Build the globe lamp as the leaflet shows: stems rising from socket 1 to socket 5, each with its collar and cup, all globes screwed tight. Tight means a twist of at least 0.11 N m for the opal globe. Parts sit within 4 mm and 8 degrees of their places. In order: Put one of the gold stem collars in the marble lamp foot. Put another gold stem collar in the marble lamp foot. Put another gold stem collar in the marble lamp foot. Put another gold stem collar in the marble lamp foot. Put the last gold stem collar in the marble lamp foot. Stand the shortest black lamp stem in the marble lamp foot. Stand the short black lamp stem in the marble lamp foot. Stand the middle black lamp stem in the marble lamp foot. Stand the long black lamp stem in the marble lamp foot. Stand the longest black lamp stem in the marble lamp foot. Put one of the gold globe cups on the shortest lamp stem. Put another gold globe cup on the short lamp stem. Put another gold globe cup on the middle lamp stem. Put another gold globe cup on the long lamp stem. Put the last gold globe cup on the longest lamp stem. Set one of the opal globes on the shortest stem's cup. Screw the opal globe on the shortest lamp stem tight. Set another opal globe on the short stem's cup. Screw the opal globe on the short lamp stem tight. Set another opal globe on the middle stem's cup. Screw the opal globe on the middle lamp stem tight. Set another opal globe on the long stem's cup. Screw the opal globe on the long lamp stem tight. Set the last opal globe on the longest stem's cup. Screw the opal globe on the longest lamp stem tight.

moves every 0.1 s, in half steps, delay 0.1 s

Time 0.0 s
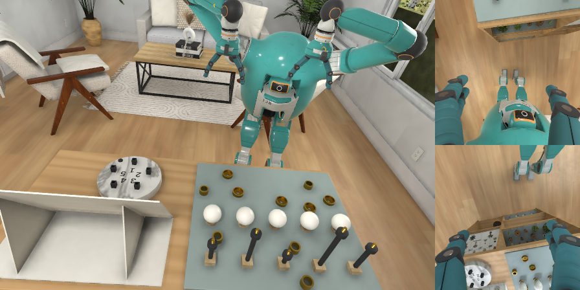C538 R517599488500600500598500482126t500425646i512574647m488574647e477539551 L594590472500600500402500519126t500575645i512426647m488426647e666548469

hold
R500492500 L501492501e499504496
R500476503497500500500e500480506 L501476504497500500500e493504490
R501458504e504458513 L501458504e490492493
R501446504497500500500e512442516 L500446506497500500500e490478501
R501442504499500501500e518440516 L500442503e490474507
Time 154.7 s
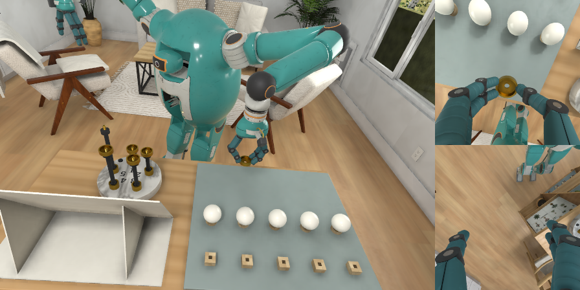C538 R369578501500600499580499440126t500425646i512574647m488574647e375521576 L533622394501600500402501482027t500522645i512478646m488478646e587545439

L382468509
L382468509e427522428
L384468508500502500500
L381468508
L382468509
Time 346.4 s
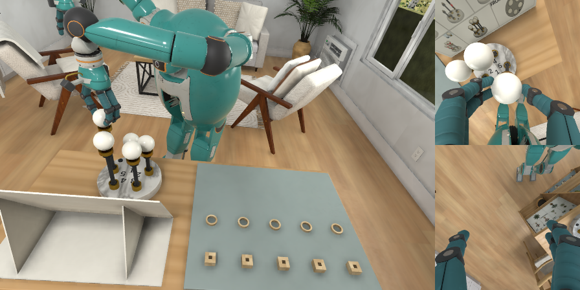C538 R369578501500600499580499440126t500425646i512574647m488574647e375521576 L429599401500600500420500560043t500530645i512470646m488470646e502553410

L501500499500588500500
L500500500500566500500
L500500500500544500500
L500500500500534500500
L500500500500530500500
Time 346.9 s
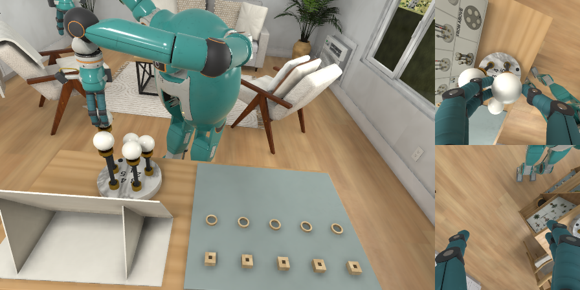C538 R369578501500600499580499440126t500425646i512574647m488574647e375521576 L429599401500600500476500597043t500530645i512470646m488470646e502554409

L500500500500530500500
L500500500500530500500
L500500500499530501500
L500500500499530501500
L500500500500530500500
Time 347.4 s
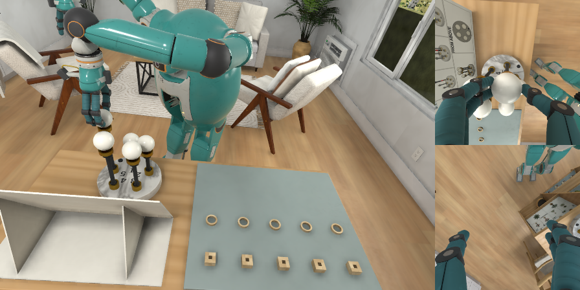C538 R369578501500600499580499440126t500425646i512574647m488574647e375521576 L429599401499600500506500600043t500530645i512470646m488470646e502555409

L500500500500530500500
L500500500500530500500
L501500499500530500500
L501500499500532500500
L500500500500530500500
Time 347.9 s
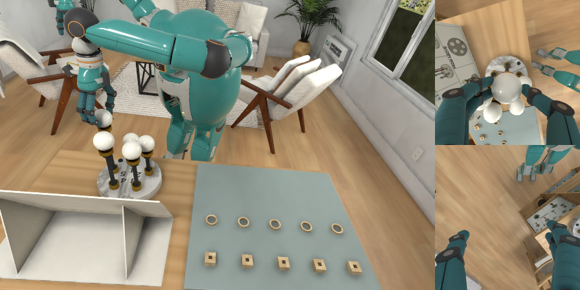C538 R369578501500600499580499440126t500425646i512574647m488574647e375521576 L429599401499600500534500594043t500530645i512470646m488470646e502555409

L500500500500522500500
L501500499500490500500
hold
hold
hold
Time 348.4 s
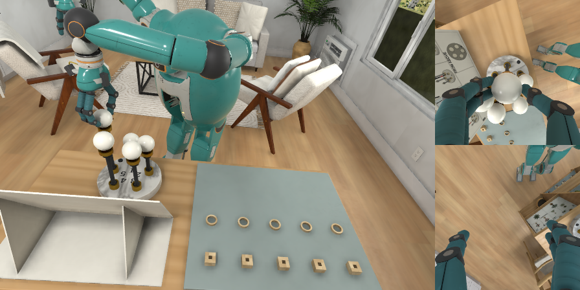C538 R369578501500600499580499440126t500425646i512574647m488574647e375521576 L429599401500600500539500592043t500530645i512470646m488470646e502556409

hold
Lt500489497i500508498m500508498
L500498500t500500499i500501500m500501500
L500496500t500502500i500499500m500499500
L500490500t500502500i500497500m500497500
L500470500t500503500i500496500m500496500
L500452503t500507500i500492500m500492500
L505442511t500515500i500485500m500485500e504456510
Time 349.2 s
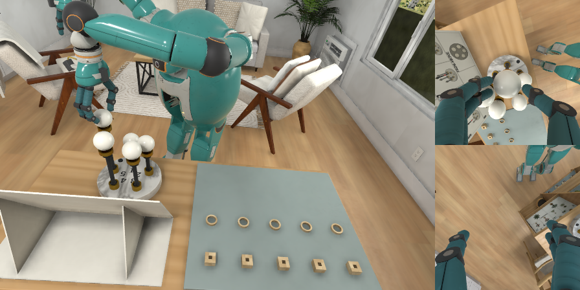C538 R369578501500600499580499440126t500425646i512574647m488574647e375521576 L429596401500600500540500592049t500533645i512467646m488467646e501554409

L515442525t500514500e517448509
L532448549e537446507
L549460572t500504500e551456502
L556470580i500498500m500498500e552470500
L551480578
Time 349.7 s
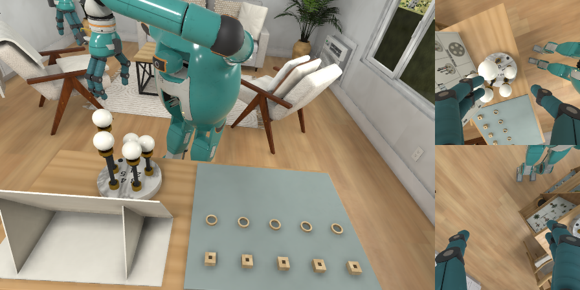C538 R369578501500600499580499440126t500425646i512574647m488574647e375521576 L436582412499600500540500592078t500549645i512453646m488453647e508541411

L539486562
L527494543
L515498522
hold
L501500501
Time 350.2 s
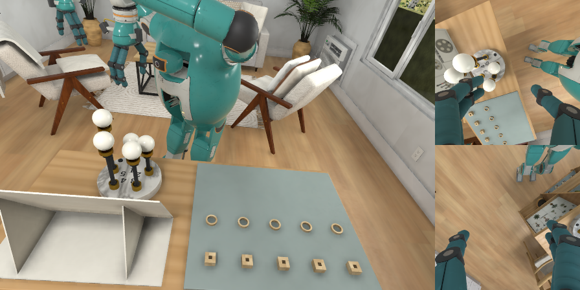C538 R369578501500600499580499440126t500425646i512574647m488574647e375521576 L445579426499600500540500592080t500549645i512452647m488452647e516538411

hold
hold
hold
hold
hold
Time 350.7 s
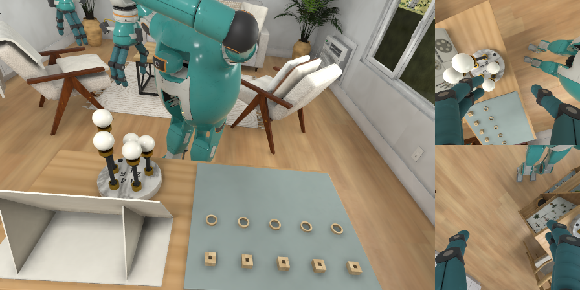C538 R369578501500600499580499440126t500425646i512574647m488574647e375521576 L445579426500600501540500592080t500549645i512452647m488452647e516538411

hold
hold
hold
hold
hold
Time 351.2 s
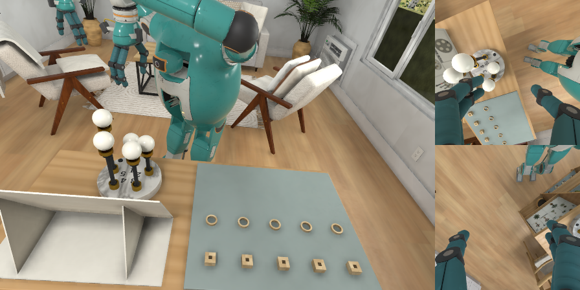C538 R369578501500600499580499440126t500425646i512574647m488574647e375521576 L445579426500600501540500592080t500549645i512452647m488452647e516538411

done
